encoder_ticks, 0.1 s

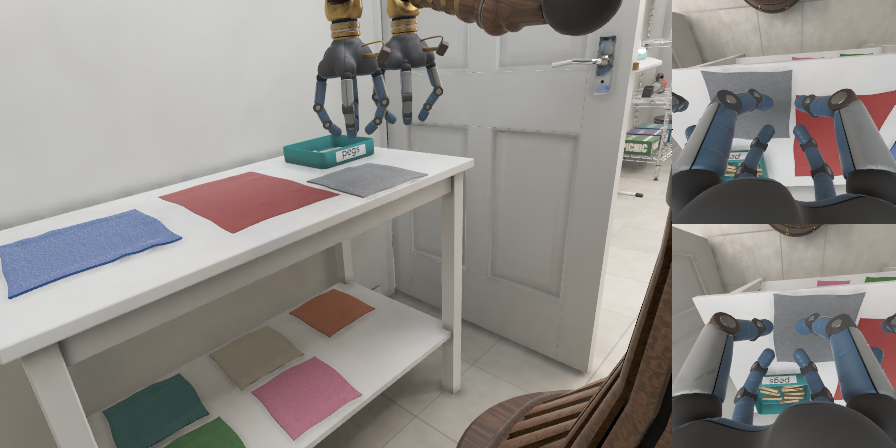R joints -77 26 83 105 -26 -107 -54, 568 -126 950, 0 0 -100, 76 65 0, 50, tips 0 -35 178, 34 0 179, 0 34 179, -34 0 179. L joints 33 63 -108 100 60 -79 25, 578 46 951, 0 0 -100, -66 75 0, 50, tips 0 35 179, 34 0 179, 0 -35 179, -35 0 179. Torso joints 575. Camera -125 718 1107, 71 -60 -36, -67 -74 -9
1169,2340,2988,3244,1747,834,1439,50,0,-35,178,34,0,179,0,34,179,-34,0,179,2422,2763,819,3181,2726,1151,2336,50,0,35,179,34,0,179,0,-35,179,-35,0,179,575

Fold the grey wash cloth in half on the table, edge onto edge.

1171,2343,2984,3250,1743,828,1436,50,0,-35,178,34,0,178,0,35,179,-34,0,178,2423,2767,820,3189,2729,1147,2340,49,0,35,179,35,0,178,0,-34,178,-35,0,178,549
